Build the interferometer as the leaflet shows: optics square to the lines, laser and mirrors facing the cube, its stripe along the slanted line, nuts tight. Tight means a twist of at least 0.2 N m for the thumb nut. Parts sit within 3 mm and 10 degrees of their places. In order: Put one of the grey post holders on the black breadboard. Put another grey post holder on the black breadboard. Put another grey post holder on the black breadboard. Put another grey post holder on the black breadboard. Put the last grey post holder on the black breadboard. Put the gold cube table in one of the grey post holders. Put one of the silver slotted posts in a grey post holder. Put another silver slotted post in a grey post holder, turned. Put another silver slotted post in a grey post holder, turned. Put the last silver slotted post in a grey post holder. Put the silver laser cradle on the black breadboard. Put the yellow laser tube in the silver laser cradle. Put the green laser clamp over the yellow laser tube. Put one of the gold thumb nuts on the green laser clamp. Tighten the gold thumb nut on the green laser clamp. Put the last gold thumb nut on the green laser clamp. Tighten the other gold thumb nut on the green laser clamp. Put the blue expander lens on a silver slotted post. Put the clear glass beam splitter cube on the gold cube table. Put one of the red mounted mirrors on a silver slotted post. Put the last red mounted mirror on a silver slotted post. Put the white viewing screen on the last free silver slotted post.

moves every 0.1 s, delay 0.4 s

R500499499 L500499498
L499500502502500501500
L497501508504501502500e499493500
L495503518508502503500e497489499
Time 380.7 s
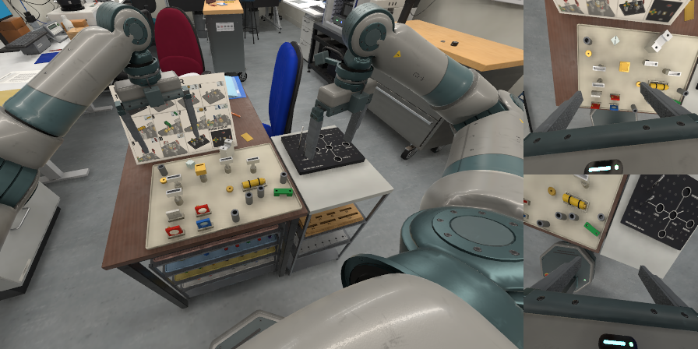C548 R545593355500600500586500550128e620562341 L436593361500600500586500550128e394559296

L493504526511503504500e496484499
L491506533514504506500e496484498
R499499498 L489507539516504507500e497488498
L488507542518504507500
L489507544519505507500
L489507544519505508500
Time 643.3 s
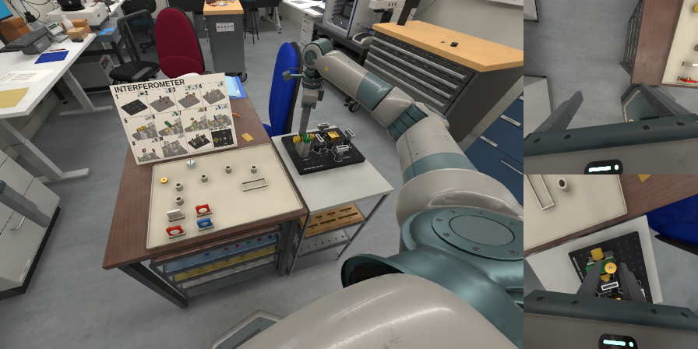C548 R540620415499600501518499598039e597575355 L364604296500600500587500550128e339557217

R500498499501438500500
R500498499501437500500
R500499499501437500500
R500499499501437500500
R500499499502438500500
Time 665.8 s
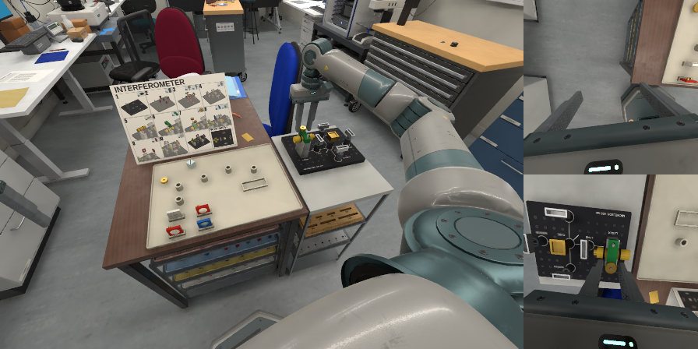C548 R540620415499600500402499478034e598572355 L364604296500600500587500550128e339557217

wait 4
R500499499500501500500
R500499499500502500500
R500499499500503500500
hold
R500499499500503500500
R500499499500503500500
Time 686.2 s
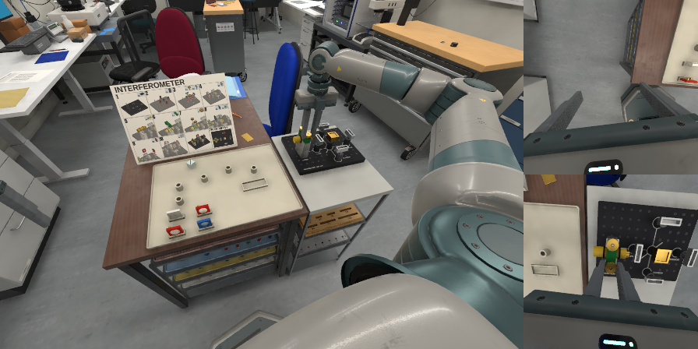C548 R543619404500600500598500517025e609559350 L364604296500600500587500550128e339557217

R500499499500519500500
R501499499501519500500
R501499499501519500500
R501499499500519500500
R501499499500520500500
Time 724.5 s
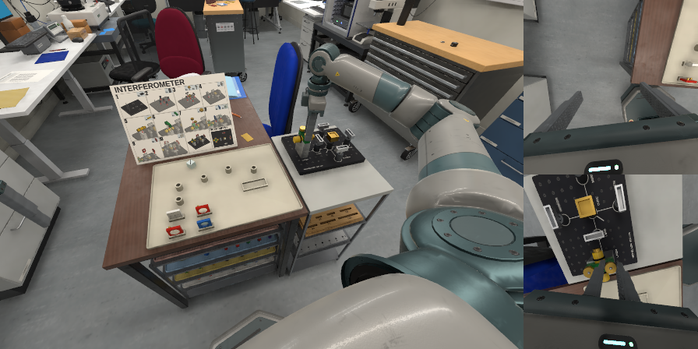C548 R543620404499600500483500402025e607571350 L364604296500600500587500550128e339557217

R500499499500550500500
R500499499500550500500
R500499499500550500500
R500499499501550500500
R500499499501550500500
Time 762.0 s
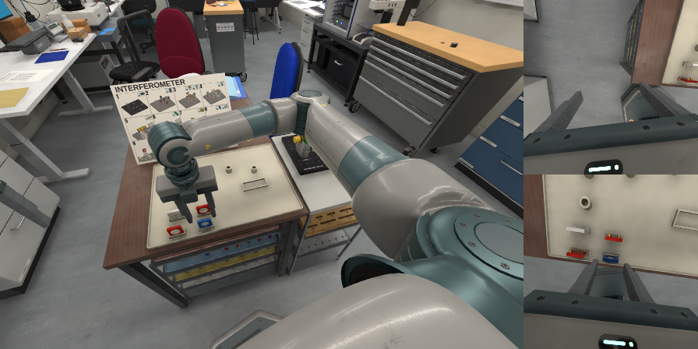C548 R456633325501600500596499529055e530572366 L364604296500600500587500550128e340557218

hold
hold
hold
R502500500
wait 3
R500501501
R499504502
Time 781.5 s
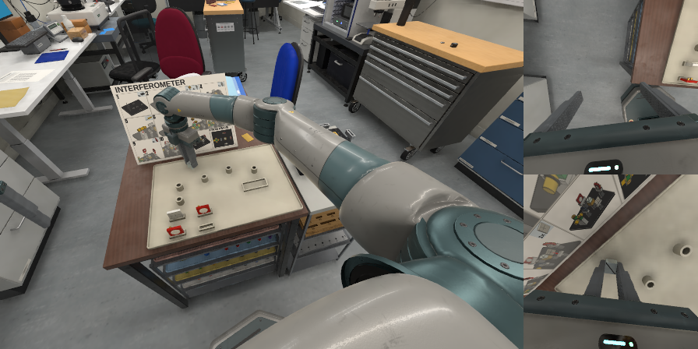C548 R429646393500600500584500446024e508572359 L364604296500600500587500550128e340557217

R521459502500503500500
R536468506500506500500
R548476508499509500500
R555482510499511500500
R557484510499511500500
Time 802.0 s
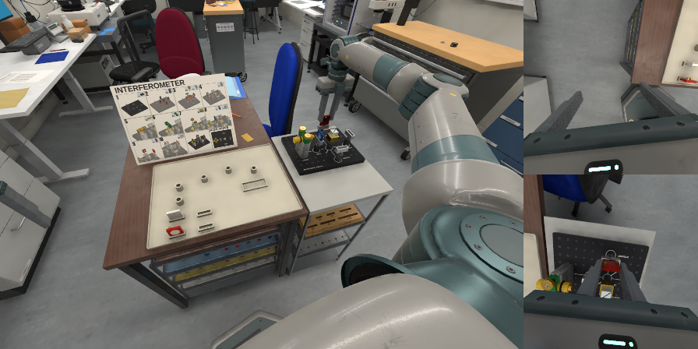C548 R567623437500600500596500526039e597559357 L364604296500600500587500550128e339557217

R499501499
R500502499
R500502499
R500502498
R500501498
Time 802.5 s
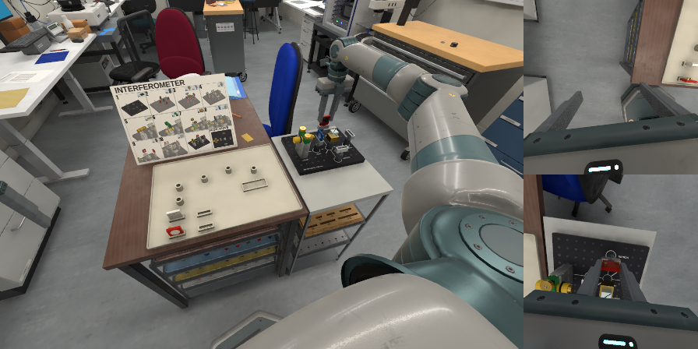C548 R567624437500600500596500526039e597559357 L364604296500600500587500550128e339557217

R500501498
R500501499
R500501499
R500501499
R500501499
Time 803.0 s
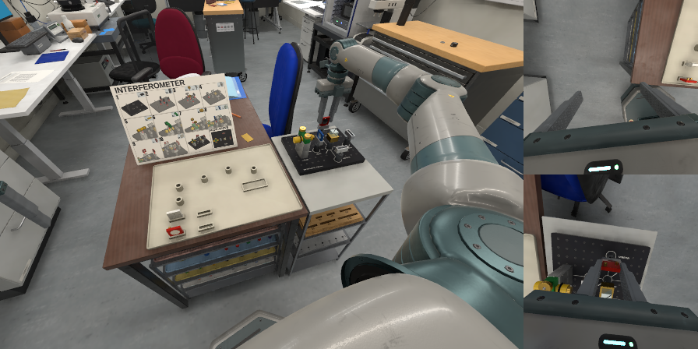C548 R567625437500600500596500526039e597560357 L364604296500600500587500550128e339557217

R500501499
hold
R500500498
hold
hold
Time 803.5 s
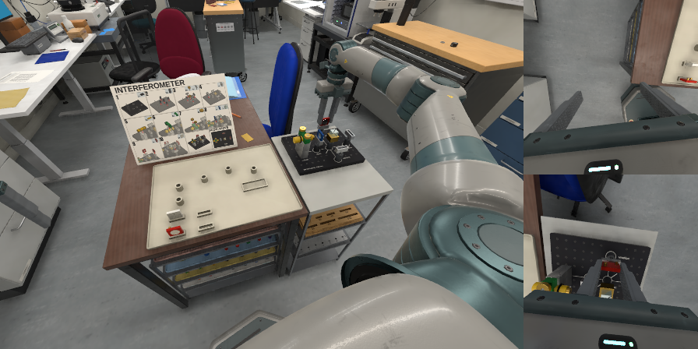C548 R567627437500600500596500526039e597560357 L364604296500600500587500550128e339557217

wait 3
R500499499
hold
R500500500
hold
hold
R500500499
hold
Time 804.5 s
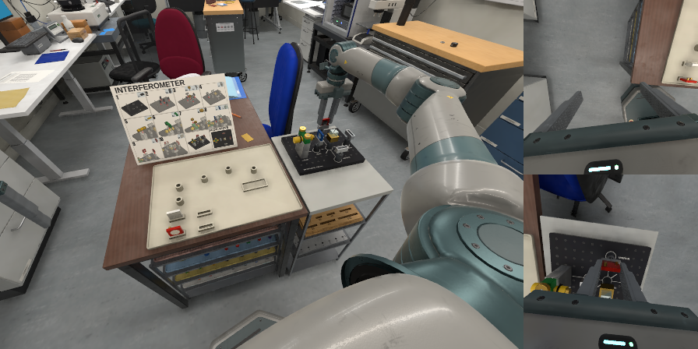C548 R567627437500600500596500526039e597561357 L364604296500600500587500550128e339557217

R500501499
hold
R500499499
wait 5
R500499498500500500515
hold
hold
hold
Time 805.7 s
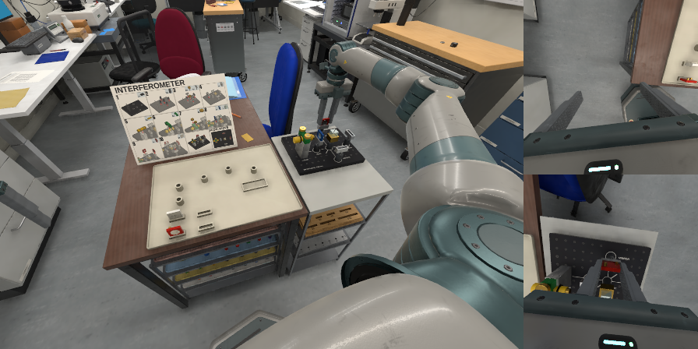C548 R567627438500600500596500526039e597561357 L364604296500600500587500550128e339557217

hold
hold
R500490499
R500481499
R500467499
R499459498
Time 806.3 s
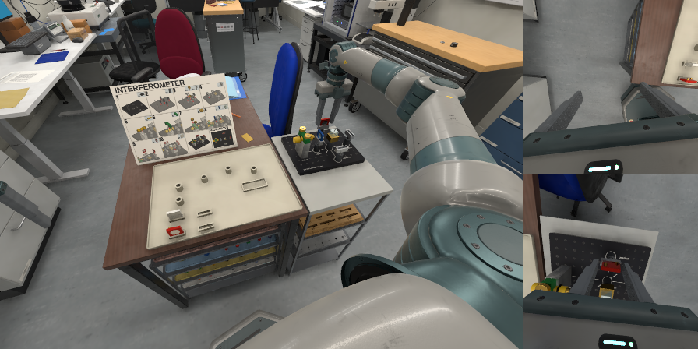C548 R567627437500600500596500526054e597561357 L364604296500600500587500550128e339557217

R493458493
R484465485
R472478475
R463489467
R457497462
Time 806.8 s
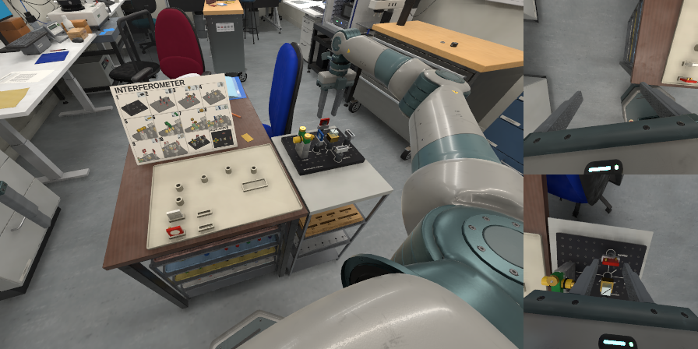C548 R567617437500600500596500526054e597557357 L364604296500600500587500550128e339557217

R455500460
R453500459
R453500459
R453500459
R453500460
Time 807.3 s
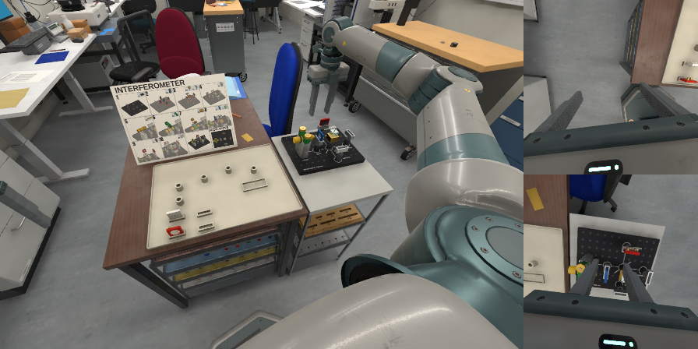C548 R552610424501600501596499526054e601555356 L364604296500600500587500550128e339557217

R453501460
R453502460e484502508
R454503459e482500509
R454504459e479501510
R455505458e477505510
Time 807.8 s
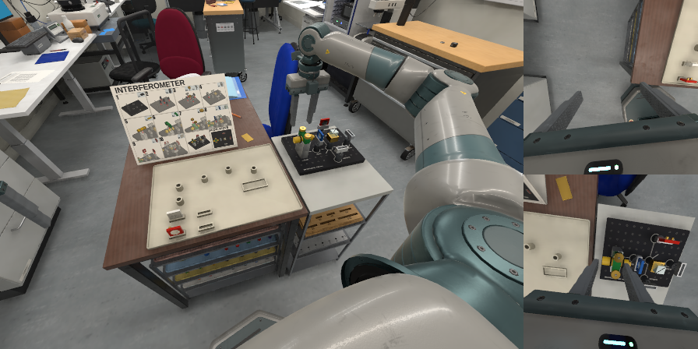C548 R532610408501600501596499526054e599557357 L364604296500600500587500550128e339557217

R455506458
R456507458
R456507458
R456506459
R456506459
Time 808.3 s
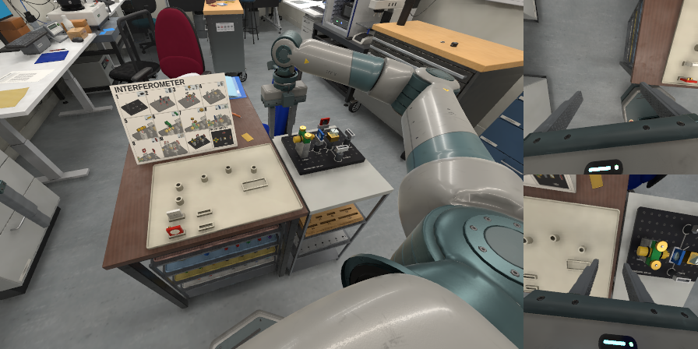C548 R514611392501600501596499526054e593557360 L364604296500600500587500550128e339557217

R456506459
R456507459
R456507459
R456507460e454506507
R456507459500499500500e451505506
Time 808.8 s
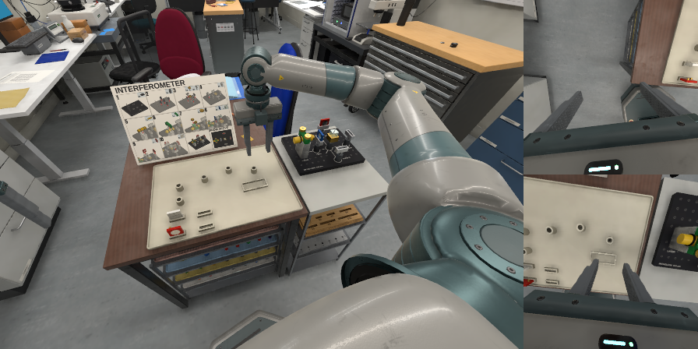C548 R493616373501600500596499526054e576561365 L364605296500600500587500550128e339557217

R456506459e449505504
R456506459e447507502
R456505459e448506500
R456506459e448506498
R456506460
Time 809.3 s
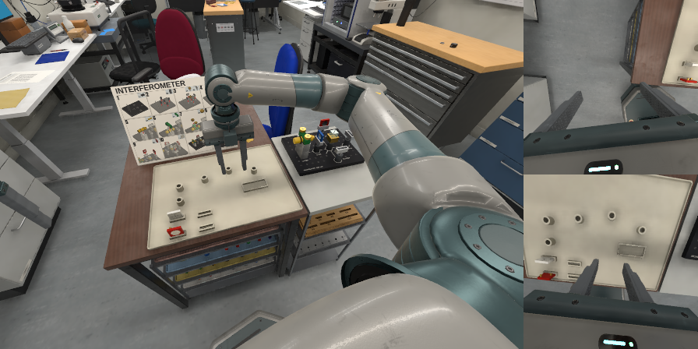C548 R476619358501600500596499527054e561564368 L364605296500600500587500550128e339557217

R456506460499499501500
R456506460500499501503
R456507459
R457508459
R461512463
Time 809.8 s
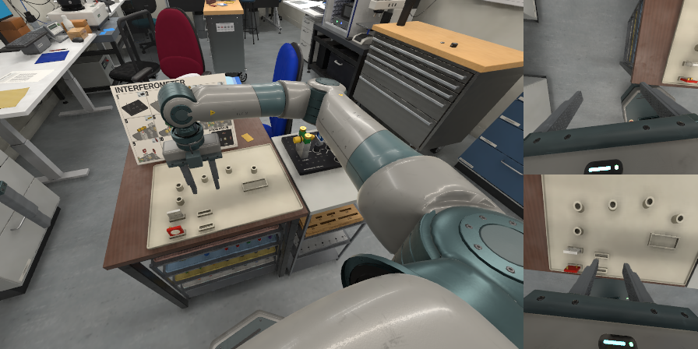C548 R456621341501600500596499527054e538565368 L364604296500600500587500550128e340557217

R468516469
R480523479
R490527488
R497526496
R500521499
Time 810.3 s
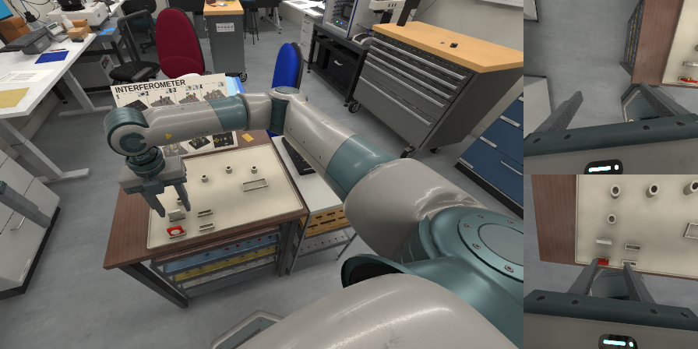C548 R436626323501600500596499528057e511569361 L364604296500600500587500550128e340557218

R501512500
hold
hold
hold
hold
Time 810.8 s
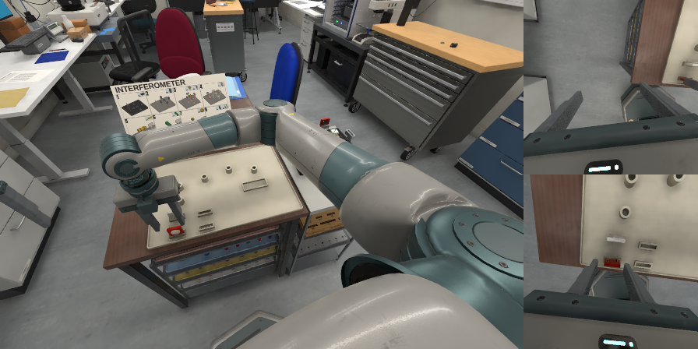C548 R434636320501600500596499528057e509574359 L364604296500600500587500550128e340557218

hold
R502499500
R502500501
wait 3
R503501499
R504504498
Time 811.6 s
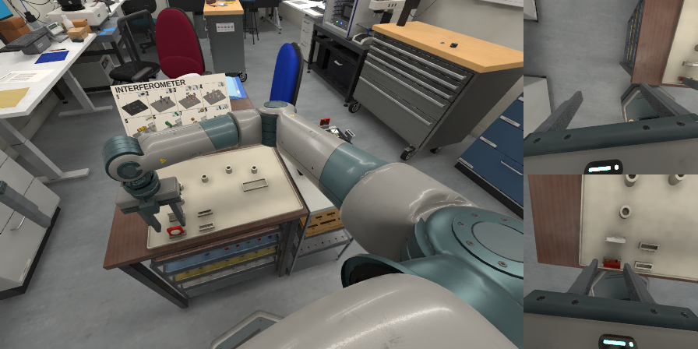C548 R434637320500600500596500528057e509575359 L364604296500600500587500550128e340557218

R505508498
R504512499
R502513499
R501512499
R501509499
R501507500
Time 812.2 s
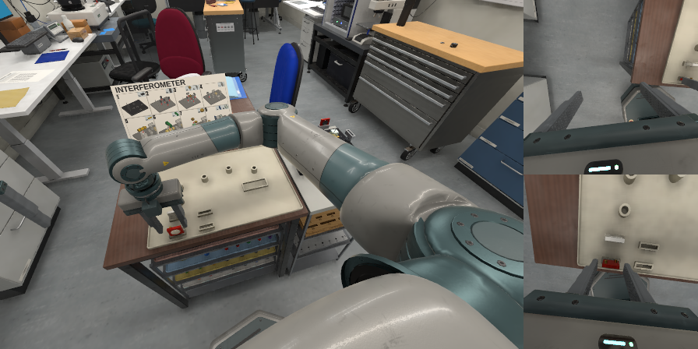C548 R435639320500600500596500528057e510576359 L364604296500600500587500550128e340557218

hold
hold
hold
hold
R501499499500500500460
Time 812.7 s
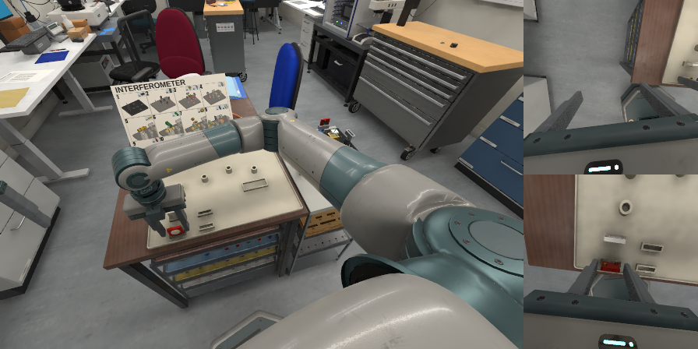C548 R435644320500600500596499528057e511579359 L364604296500600500587500550128e340557218

R501499499500500500460
R501499499500500500460
R501499500500500500490
R501499500500500500490
R501499500500500500490
hold
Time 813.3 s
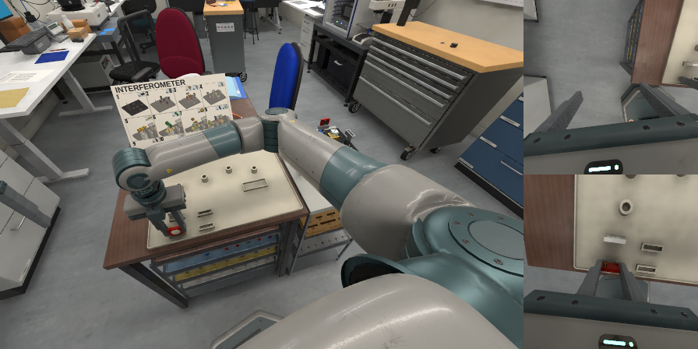C548 R435644320501600500596499528039e511579358 L364604296500600500587500550128e340557218

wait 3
R501491499
R501482499
R501468499
R502459500
R507454503499501500500
R514456507499503500500
R526465516500506500500
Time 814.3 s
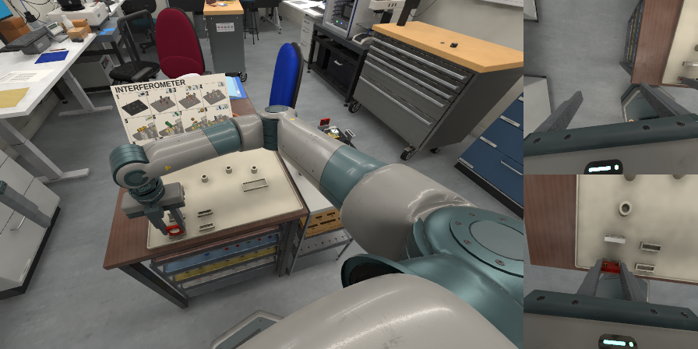C548 R435640320501600500596499528039e510578359 L364604296500600500587500550128e340557218

R538475523500509500500
R547484529500512500500e551484517
R551487531500513499500e557478517
R552488531500513499500e559480514
R552488530500512499500
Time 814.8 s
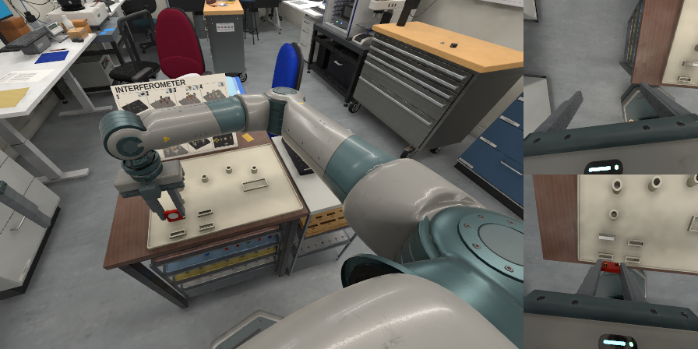C548 R442623325500600500598500522039e517567363 L364604296500600500587500550128e340557218

R551488531500512500500
R551489531500512500500
R552489532500513500500
R552488532500513499500
R551488533500513499500
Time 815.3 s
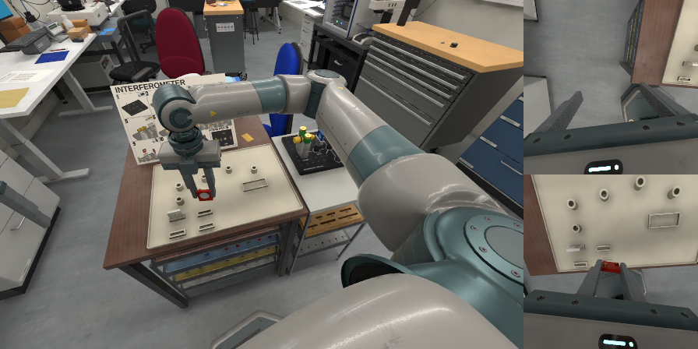C548 R461618336500600500600500505039e537560368 L364604296500600500587500550128e340557217

R551488532500512499500
R551489532500512500500
R551489532500512500500e554493487
R552489531500513500500e552492485
R552489531500513499500e548492484
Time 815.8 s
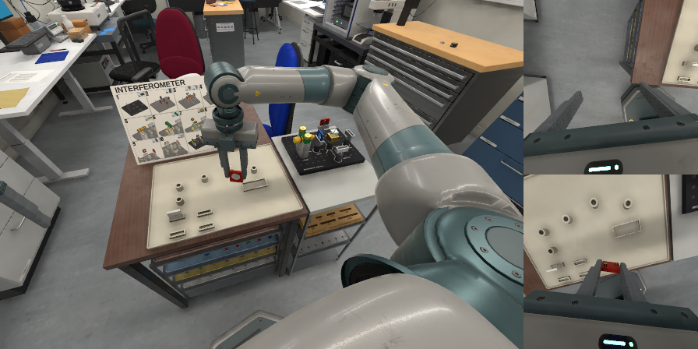C548 R483613350500600500599500486039e563558368 L364604296500600500587500550128e339557217

R552490531500512499500e545494483
R551488532500512499500
R551488531500512500500
R550488531501513500500
R550491531501514500500
